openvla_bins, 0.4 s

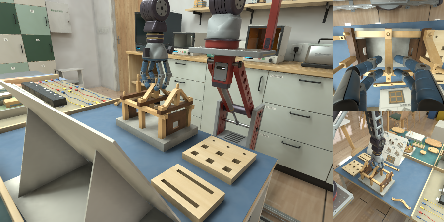R -40 -96 720, -1 94 35, 74 24 -63, 27, tips 18 -21 146, 18 21 146, -18 21 146, -18 -21 146. Base. Camera 356, 3 -93 -36

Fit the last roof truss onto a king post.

128 116 124 128 128 128 55 128 128 128 128 128 128 128 127 128 128 128 128 128 128 128
